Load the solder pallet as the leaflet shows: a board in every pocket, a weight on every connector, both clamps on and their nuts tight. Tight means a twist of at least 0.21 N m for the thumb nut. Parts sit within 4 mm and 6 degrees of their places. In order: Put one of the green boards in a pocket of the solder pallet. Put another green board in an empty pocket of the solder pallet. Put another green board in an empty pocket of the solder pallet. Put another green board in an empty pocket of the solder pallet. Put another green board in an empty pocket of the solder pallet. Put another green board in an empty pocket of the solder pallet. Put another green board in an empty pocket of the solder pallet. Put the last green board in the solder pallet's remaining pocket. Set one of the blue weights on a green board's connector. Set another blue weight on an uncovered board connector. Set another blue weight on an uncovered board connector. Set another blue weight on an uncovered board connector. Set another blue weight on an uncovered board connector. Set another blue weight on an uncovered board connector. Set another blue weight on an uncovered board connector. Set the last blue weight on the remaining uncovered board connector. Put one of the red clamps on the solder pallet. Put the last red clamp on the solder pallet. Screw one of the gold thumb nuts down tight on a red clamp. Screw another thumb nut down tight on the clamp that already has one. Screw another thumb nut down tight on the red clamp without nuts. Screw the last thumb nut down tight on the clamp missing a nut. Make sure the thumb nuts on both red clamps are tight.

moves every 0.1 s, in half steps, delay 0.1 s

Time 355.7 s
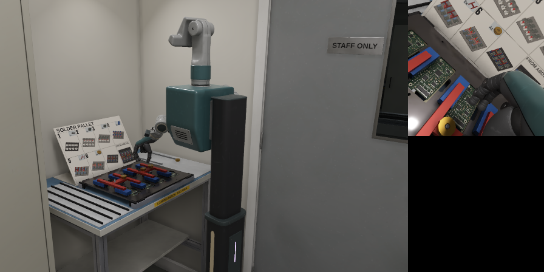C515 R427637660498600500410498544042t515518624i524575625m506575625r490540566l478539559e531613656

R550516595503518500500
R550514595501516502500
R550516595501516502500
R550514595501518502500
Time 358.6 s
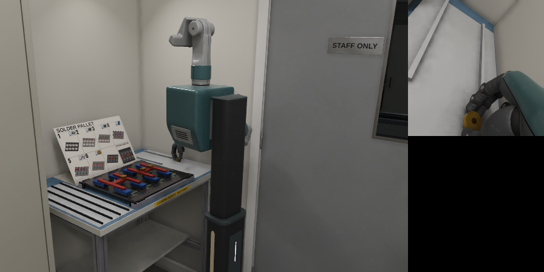C515 R463659731494600503436494576021t515527625i524562626m506564626r490540566l478539559e549603661

Rt501512497i499497498m500494498r500500497l501501498
R500494497
R500484497r500500497l501501497
R498466494500498500500i499496499r500500497
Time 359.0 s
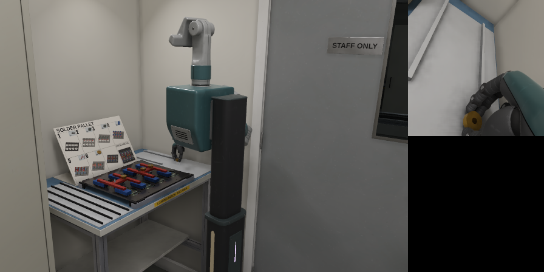C515 R463659731495600503436494576019t515528624i524561625m506564626r490540564l479539558e549603661

R494448487500496500500l500500498
R484440470500486500500r500500497l500500498
R472442444500474497500
R461456420500460497500r500501497l500501498
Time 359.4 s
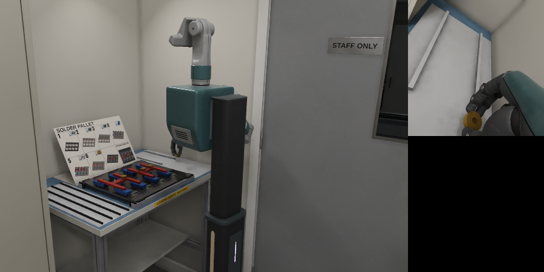C515 R462650728494600503432494573019t515528624i524561625m506564626r490540561l479540555e551600663

R451470407499450498500
R448482399499444498500t501512497i499495498m500493497r500501498l500501498
R447486398499440498500t501513496i499494498r500501498l500501498
R446488396499440498500t501514496m499492497
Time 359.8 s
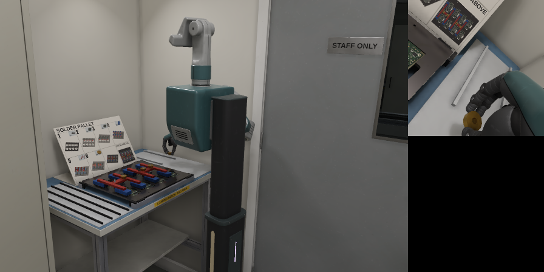C515 R452642709496600502411495546019t515528624i523561625m507564626r490541558l478541553e552598664

R446486396497440500500r500501499
R446486396497440500500r500501499
R446488399499440498500
R446488399499440498500t500512497i500495499m500494498
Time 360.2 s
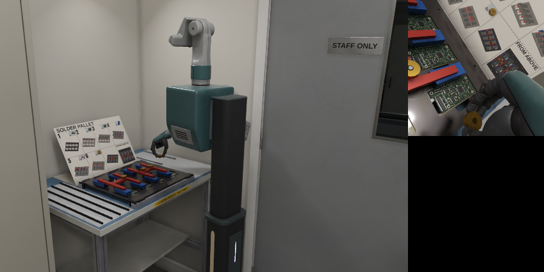C515 R441640687496600500400496503019t515529624i523561625m506564625r490542556l478542551e546599665

R447488398497440500500t500513497m500493498
R447488398498442501500i499494498m500493497
R447488398498442501500t500511497i499495498m500493497
R448486399497442500500t500510498i499496499m500494498
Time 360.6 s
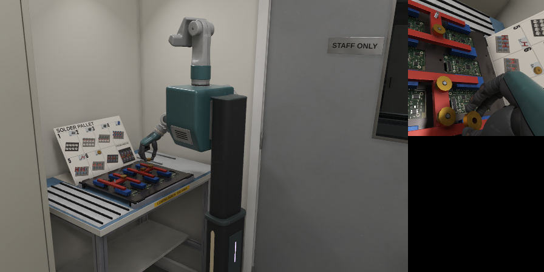C515 R429637666497600499409497459019t515529624i524561625m506564626r490543556l478542551e532601666

R448486399497442500500
R447488398498442501500
R447488398498442501500
R448488399498442501500t501512497i499495498m500493497
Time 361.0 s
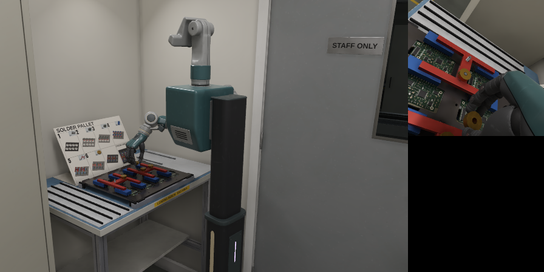C515 R418635644498600497435496424019t515528625i524561625m506564626r490543556l478542551e513603664

R448490399498442501500t501513496
R450498401498448501500t501514496m500492497
R451510407498460501500
R464520428498476501500i499494498
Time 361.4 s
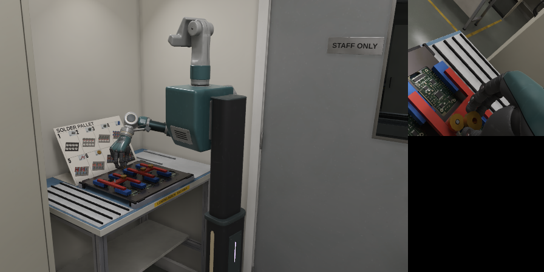C515 R407633622499600495472495404019t515529624i524561625m506564625r490543556l478542551e491602657

R480526458500490503500
R495524482
R501512494500500500500t500509498i499497499m500494498
hold
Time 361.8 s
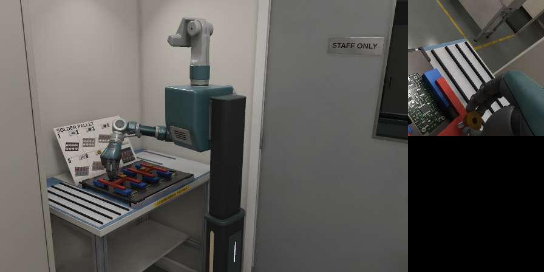C515 R402638612499600495484495401019t515529624i524561625m506564626r490543556l478542551e483603650

hold
hold
R502506496500500503500
R503514498
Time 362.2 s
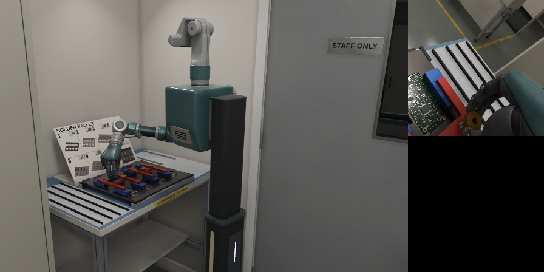C515 R402639612499600495484495402019t515528625i524561625m507564626r490543556l478542551e483603650

R503516498
R500514497
R499512496
R500508497
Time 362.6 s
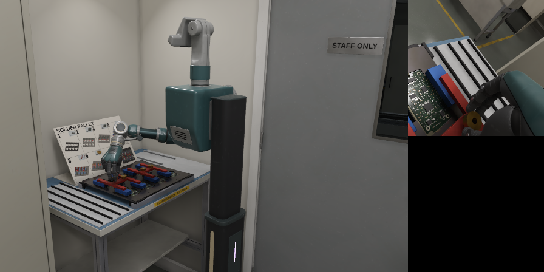C515 R402642612498600494484494402019t515528625i524561625m507564626r490543556l478542551e484604650

R500504497
hold
hold
R498500497506526498500t500505499i500498500m500497499
R497500495511556495500t500501500i500500501m500499500e532510514
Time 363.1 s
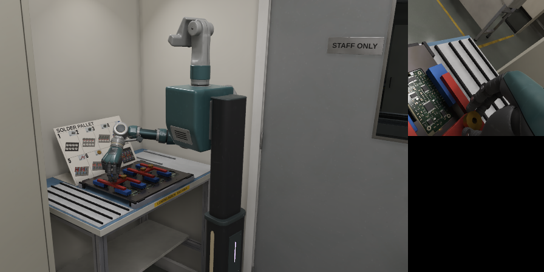C515 R402643612498600494484494402019t515528625i524561625m507564626r490543556l478542551e484604649

R498500494508584494500t500501500i500499500
R497502495503602498500t500501500m500499500
R498502497500612500500
R498500497500614503500e546552465
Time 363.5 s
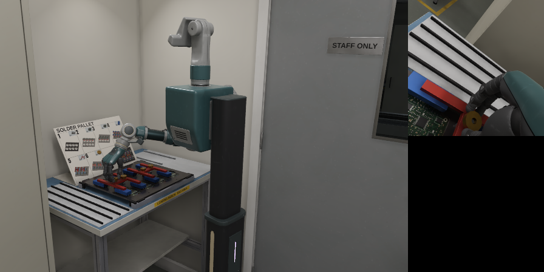C515 R402643612501600500433500426021t515526625i524561626m507564626r490543556l478542551e494609652

R498500497501614502500t500503499
R498500497500612500500
R496500498500594500500i499499499
R498500497503570500500t502504499m500498499
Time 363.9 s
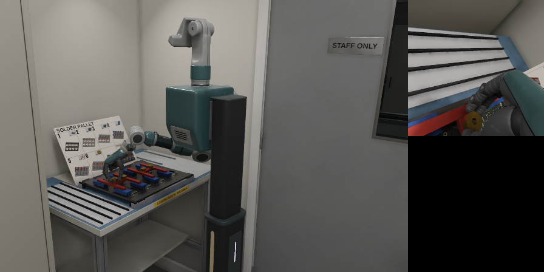C515 R401644612500600499400500501022t514526625i524561625m507565626r490543556l478542551e500620641

R499500498502540499500m499497499
Rt502506499i500501500r500498510l501497509
R500500497502502499500t501509498i500498500m499495498r500498509l501497508
Rt501514497i500495499m500494498r500499504l501499504
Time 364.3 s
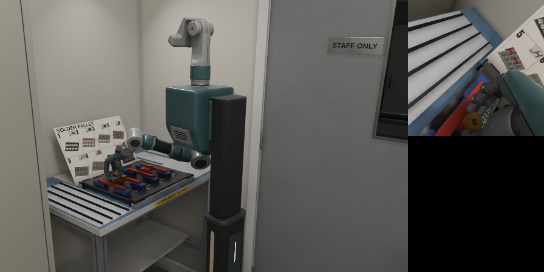C515 R401644612499600498406500534022t514526625i523561625m506564626r490542558l478540553e499624633

Rt501518495i499493498m500492497r500500497l501500497
Rt501513497i499496499m500494498r500500498l501500498
R497498500501500502500t500504499i500499500m500498499r500500501l500500501
R496498501502500503500t500499500i500501500m500501500l500500502
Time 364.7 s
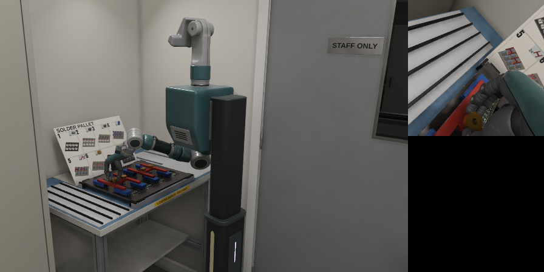C515 R401644612499600499406499533019t514527624i523560625m506564626r490540561l479539556e499624633

R493498500503500508500t500498500i500503500m500502500r500500502
R488498501503500510500t500499500i500504500m500503500l500500501
R481498491503500508500t500500499i500504500m500503500
R471500484t501499499i500507500m500507500
